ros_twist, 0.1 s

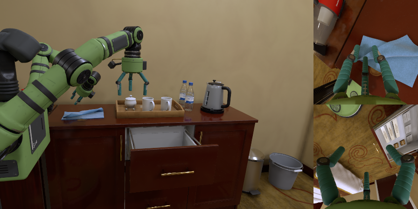R 468 59 482, 0 0 -100, 0 100 0, 102. L 173 532 338, -52 52 -68, 67 74 5, 35. Camera 384 -742 659, 23 94 -26, 97 -22 5

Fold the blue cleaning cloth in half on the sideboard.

right_twist: {linear: {x: 0.000, y: 0.000, z: 0.000}, angular: {x: 0.00, y: 0.00, z: 0.00}}
right_gripper: {position: 0.102}
left_twist: {linear: {x: 0.085, y: 0.127, z: -0.037}, angular: {x: -0.29, y: -0.91, z: -0.27}}
left_gripper: {position: 0.035}
